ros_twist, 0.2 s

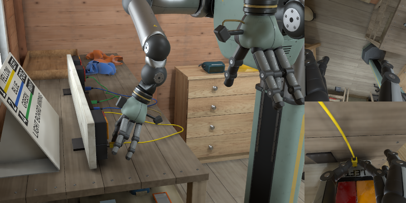R 582 58 55, 50 -4 -86, 10 99 1, 9, tips 0 -16 144, 23 78 145, 0 11 147, -23 78 145. L 435 470 325, 0 0 -100, 0 -100 0, 126, tips 0 76 145, 23 -101 130, 0 -74 147, -23 -101 130. Base. Camera 889 1013 541, -38 -86 -34, -92 40 1

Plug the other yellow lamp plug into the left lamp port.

right_twist: {linear: {x: 0.003, y: 0.000, z: 0.000}, angular: {x: 0.00, y: 0.01, z: 0.00}}
right_gripper: {position: 0.000}
right_thumb: {thumb_x: 0.000, thumb_y: 0.000, thumb_z: 0.000}
right_index: {index_x: 0.000, index_y: 0.000, index_z: 0.000}
right_middle: {middle_x: 0.000, middle_y: 0.000, middle_z: 0.000}
right_ring: {ring_x: 0.000, ring_y: 0.000, ring_z: 0.000}
left_twist: {linear: {x: 0.000, y: 0.000, z: 0.000}, angular: {x: 0.00, y: 0.00, z: 0.00}}
left_gripper: {position: 0.126}
left_thumb: {thumb_x: 0.000, thumb_y: 0.000, thumb_z: 0.000}
left_index: {index_x: 0.000, index_y: 0.000, index_z: 0.000}
left_middle: {middle_x: 0.000, middle_y: 0.000, middle_z: 0.000}
left_ring: {ring_x: 0.000, ring_y: 0.000, ring_z: 0.000}
cmd_vel: {linear: {x: 0.000, y: 0.000}, angular: {z: 0.00}}
